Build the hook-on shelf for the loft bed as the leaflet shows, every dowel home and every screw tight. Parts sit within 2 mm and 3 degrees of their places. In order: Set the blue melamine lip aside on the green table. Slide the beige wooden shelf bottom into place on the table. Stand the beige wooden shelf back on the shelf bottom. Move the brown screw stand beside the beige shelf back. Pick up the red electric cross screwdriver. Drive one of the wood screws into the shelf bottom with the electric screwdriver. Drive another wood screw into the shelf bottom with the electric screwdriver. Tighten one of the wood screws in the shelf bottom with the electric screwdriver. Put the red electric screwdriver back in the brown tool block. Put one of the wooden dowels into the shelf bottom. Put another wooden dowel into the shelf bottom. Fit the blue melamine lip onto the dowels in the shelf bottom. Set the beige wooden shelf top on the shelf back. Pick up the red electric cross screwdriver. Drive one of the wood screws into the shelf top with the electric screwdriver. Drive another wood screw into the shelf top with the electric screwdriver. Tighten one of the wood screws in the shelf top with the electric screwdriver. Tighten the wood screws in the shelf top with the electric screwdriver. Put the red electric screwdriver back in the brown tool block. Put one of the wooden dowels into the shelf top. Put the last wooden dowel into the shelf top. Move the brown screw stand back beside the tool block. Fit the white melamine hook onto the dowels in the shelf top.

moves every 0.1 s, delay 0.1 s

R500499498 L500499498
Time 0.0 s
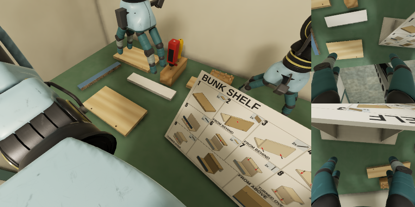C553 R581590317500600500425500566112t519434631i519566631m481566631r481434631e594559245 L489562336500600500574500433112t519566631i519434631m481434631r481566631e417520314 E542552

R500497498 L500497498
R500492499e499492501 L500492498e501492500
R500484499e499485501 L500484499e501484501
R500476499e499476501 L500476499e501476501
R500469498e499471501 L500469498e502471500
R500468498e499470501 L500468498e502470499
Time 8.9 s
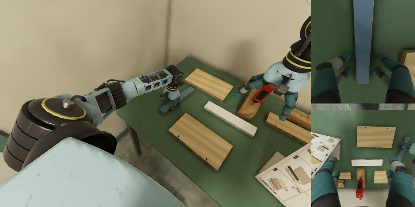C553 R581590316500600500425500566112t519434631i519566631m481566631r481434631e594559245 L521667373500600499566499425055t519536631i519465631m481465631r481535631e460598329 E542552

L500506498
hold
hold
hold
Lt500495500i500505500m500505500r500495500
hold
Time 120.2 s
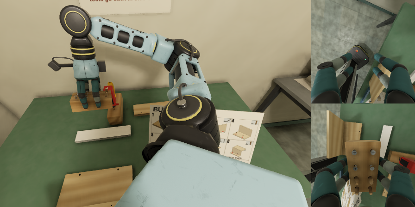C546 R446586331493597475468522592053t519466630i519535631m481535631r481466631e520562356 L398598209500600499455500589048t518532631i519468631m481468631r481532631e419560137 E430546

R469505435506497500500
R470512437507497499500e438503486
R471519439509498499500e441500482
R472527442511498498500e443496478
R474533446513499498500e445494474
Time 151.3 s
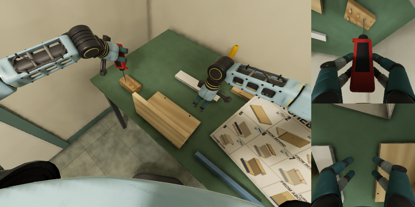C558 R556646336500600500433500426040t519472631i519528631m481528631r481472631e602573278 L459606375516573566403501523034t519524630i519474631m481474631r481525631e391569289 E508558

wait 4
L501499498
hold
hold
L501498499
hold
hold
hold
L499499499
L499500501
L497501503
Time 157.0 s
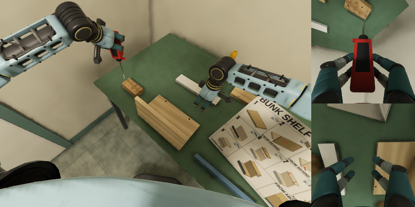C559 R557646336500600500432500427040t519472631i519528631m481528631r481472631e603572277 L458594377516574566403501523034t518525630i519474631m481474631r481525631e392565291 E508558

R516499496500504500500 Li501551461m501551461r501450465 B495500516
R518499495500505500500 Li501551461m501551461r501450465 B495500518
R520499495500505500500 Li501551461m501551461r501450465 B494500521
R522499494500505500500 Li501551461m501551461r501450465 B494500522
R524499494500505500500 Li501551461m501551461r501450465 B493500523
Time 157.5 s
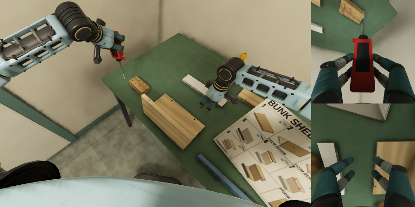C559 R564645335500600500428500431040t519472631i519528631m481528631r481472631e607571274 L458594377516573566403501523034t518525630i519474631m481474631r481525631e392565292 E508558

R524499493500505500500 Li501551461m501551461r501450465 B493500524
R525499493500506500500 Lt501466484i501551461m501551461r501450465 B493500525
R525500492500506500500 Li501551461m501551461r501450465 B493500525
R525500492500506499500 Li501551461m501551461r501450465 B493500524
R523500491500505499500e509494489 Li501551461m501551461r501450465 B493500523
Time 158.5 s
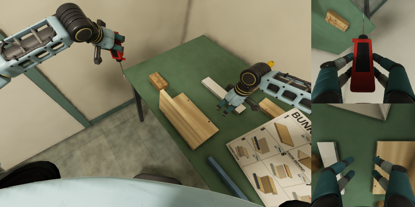C558 R583646330500600500418500443040t519472631i519528631m481528631r481472631e616569264 L458594378516573566403501523034t519525630i519474631m481475631r481525631e392566292 E508558

R512499494 Li501551461m501551461r501450465 B497500511
R509499496500502500500 Li501551461m501551461r501450465 B498500508
R506499497 Li501551461m501551461r501450465 B498500506
R504500498 Lt499466484i501551461m501551461r501450465
Li501551461m501551461r501450465
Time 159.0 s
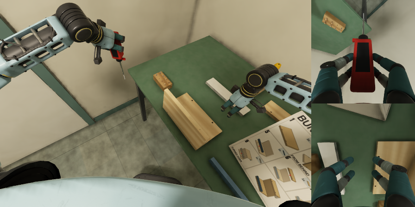C559 R587646328500600500416499446040t519472631i519528631m481528631r481472631e617569261 L458594378516574566403501523034t519525630i519474631m481475631r481525631e392566291 E508558

Li501551461m501551461r501450465
R500499499 Li501551461m501551461r501450465
Li501551461m501551461r501450465
Li501551461m501551461r501450465
Li501551461m501551461r501450465
Li501551461m501551461r501450465
Li501551461m501551461r501450465
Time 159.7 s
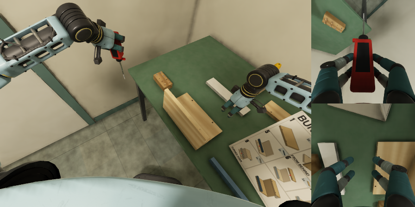C558 R588646328500600500416500446040t519472631i519528631m481528631r481472631e618569261 L458594378516573566403501523034t518525630i519474631m481475631r481525631e392566291 E508558

Li501551461m501551461r501450465
Li501551461m501551461r501450465
Li501551461m501551461r501450465
Li501551461m501551461r501450465
Li501551461m501551461r501450465 E493500
E472501
E444503
E424504
E426504
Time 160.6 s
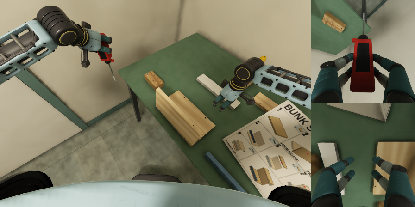C559 R575646338500600500424500436040t519472631i519528631m481528631r481472631e613569275 L440594371508573567401501511034t518525630i519474631m481475631r481525631e385566277 E501558

E448503
hold
hold
hold
hold
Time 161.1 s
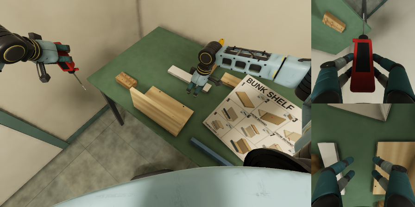C560 R550646353500600499440500420040t519472631i519528631m481528631r481472631e601568300 L411594355493573567401501489034t518525630i519474631m481475631r481525631e378565251 E488559

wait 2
R500508498 L501506492498499496500
R500518497 L501514486495497492500
R501529496500501500500 L501525477492495487500
R501536495 L502532471490494483500
R501537495501501500500 L503536466488493481500
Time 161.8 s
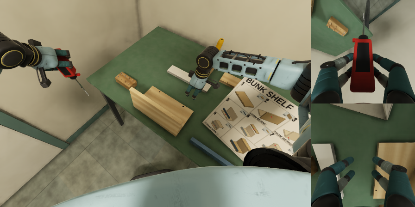C560 R550652352500600499439499420040t519472631i519528631m481528631r481472631e600570300 L411600350498578563402510484034t518525630i519474631m481475631r481525631e377566248 E488559

R499535495501501500500 L505536464487492480500
R499530496 L506535465487491480500
R498526496 L508533465487490481500
R499520496 L509532467486489481500
R499515497 L511531467486489482500
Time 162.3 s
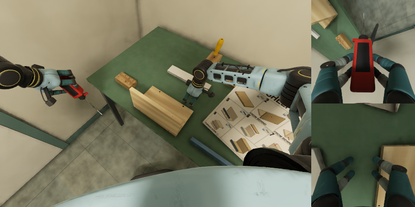C560 R549666351500600499439500421040t519472631i519528631m481528631r481472631e596576301 L413615336514586549411532469034t518525630i519474631m481475631r481525631e375567239 E488559

L513530467486489482500
L514528467486488483500
L516526467485487483500
L519525468485487484500
R501500499 L521525468485487485500
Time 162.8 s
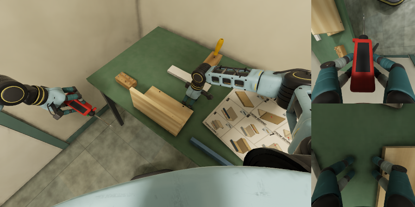C560 R549669351500600500439500421040t519472631i519528631m481528631r481472631e595578301 L419628322529589535428544446034t518525630i519475630m481475631r481525631e374568233 E488559

L522524469485487486500
L522522470484486486500
L522520470484485486500
L524518471484485487500
L525517471485484487500
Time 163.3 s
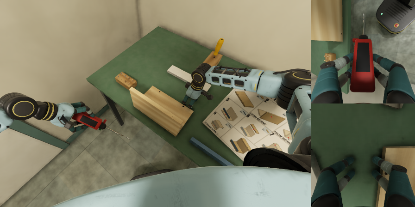C560 R549669351500600500439500421040t519472631i519528631m481528631r481472631e595578301 L428638310542588522451542424034t518525630i519475630m481475631r481525631e374570230 E488559

L526516472485484488500
L527516472485484488500
L528515472485484489500
R500499499 L528514472484484489500
L529513472484483489500
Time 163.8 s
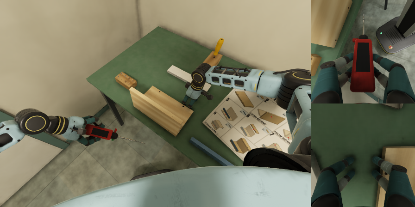C560 R549669351500600500439500421040t519472631i519528631m481528631r481472631e595578301 L440645298552584514477530407034t517525630i519475630m481475631r481525631e374572228 E488559

L529512472485483490500e501504499
L530512472485483490500
L530511472485483491500
L529511473485482490500
L529511474486482491500
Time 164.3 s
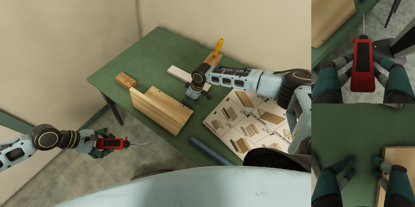C560 R549669351500600500439500421040t519472631i519528631m481528631r481472631e595578301 L452651287561579510505509401034t517525630i519475630m481475631r481525631e375574228 E488559

L528511475486481491500
L528510475486481491500
L527510476486481491500
L526510476487481491500
L525510477488481491500
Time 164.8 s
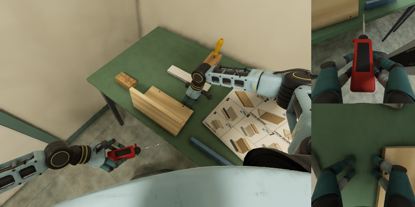C559 R549669351500600500439500421040t519472631i519528631m481528631r481472631e595578301 L464656277567573512532486406034t517525630i519475630m481475631r481525631e376578226 E488559

L524511476488481490500
L521512476488480490500
L519513476489480490500
L516514477490480490500
L513516478491480490500
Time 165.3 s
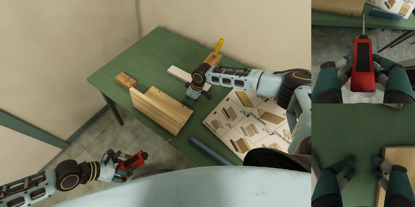C559 R549669351500600500439500421040t519472631i519528631m481528631r481472631e595578301 L474662266573565522555464425034t517525630i519475630m481475631r481525631e379585221 E488559

L509519479491479489500t501466485
L508520481492480489500
L509518490494483491500
L511513501496488494500
L512507509498493497500
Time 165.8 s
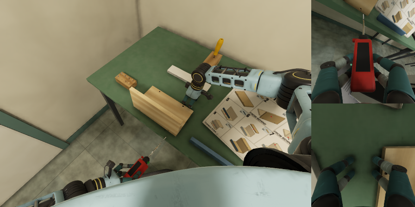C559 R549669351500600500439500421040t519472631i519528631m481528631r481472631e595578302 L478670261574558534566448446034t518525630i519475630m481475631r481525631e385592212 E488559

L511503511
L507500508
hold
hold
hold
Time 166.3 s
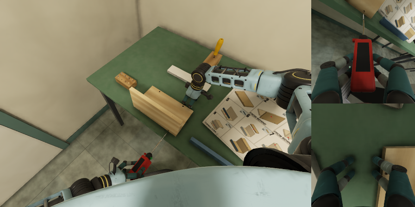C559 R549669351500600500439500421040t519472631i519528631m481528631r481472631e595578301 L481670265574558536567447448034t518525630i519475630m481475631r481525631e387596211 E488559

hold
hold
hold
L500500499
hold
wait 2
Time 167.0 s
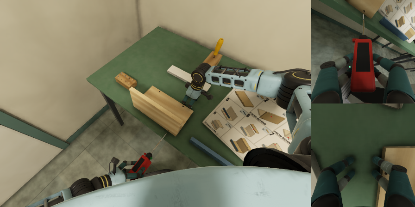C559 R549669351500600500439500421040t519472631i519528631m481528631r481472631e595578301 L481671265573558536567447448034t518525630i519475630m481475631r481525631e387596211 E488559

R500500498 L500499500501500499500
R500500497 L500498501501500498500
R499500495 L501498502
R499500495 L501498502500500498500
R498500495 L502499502
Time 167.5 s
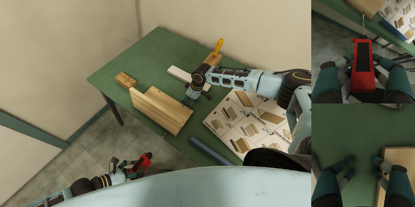C559 R549669350500600500439500421040t519472631i519528631m481528631r481472631e595578301 L481670265574556536566446448034t518525630i519475630m481475631r481525631e387596212 E488559

R499499496 L502499502
R499499497
hold
hold
L500498499
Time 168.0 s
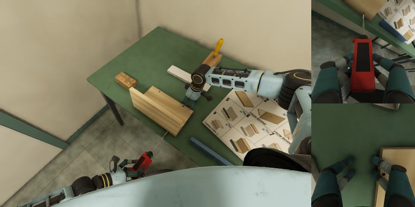C560 R548669349500600500439500421039t519472631i519527631m481527631r481472631e595578301 L482670266575556536566445448034t518525630i519475630m481475631r481525631e387596214 E488559

hold
Ri500502500m500502500
L501499499
R499500498500499500500 L502499500
Ri500503500 L504499502
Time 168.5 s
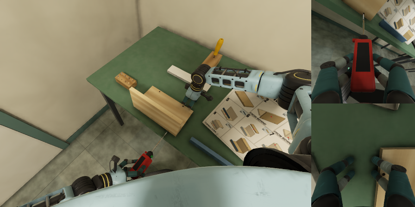C559 R548669349500600500439500421039t519472631i519527631m481527631r481472631e595578301 L482670266575556536566445448034t518525630i519475630m481475631r481525631e387596213 E488559

Ri500503501m500503501 L505499504
L505499506
Ri500504501 L505499507
Rm500504500 L505499507
Rm500504500 L505499505
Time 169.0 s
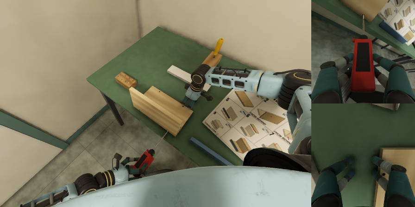C559 R548669349500600500439500421040t519472631i519528631m481527631r481472631e595578301 L484670269575556536566445448034t518525630i519475630m481475631r481525631e388598214 E488559

R499500498 L505499504
L504499504
R499500497 L503499503
R499500497m500504501 L502498503
R499500496 L503498504501500500500
